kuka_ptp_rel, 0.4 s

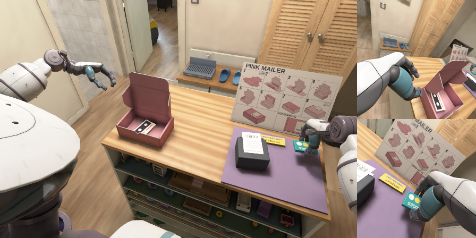R joints 69 68 -34 93 69 -63 8, 772 -527 983, 3 0 -100, 99 14 3, 50, tips 22 22 153, 30 92 154, 6 92 154. L joints 73 68 -37 88 118 -62 16, 742 394 1084, -17 -77 -61, -98 15 9, 34, tips 21 -31 153, 30 -85 155, 6 -85 154. Torso joints 451. Base. Camera 78 -266 1649, 67 29 -68, 38 -93 -3

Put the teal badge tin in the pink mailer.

R: PTP_REL {A1 2.54, A2 0.56, A3 -0.63, A4 0.68, A5 0.77, A6 -1.88, A7 0.54}
R: GRIP(35.3)
L: PTP_REL {A1 -0.05, A2 0.15, A3 0.11, A4 0.07, A5 0.17, A6 0.00, A7 -0.08}
L: GRIP(33.5)
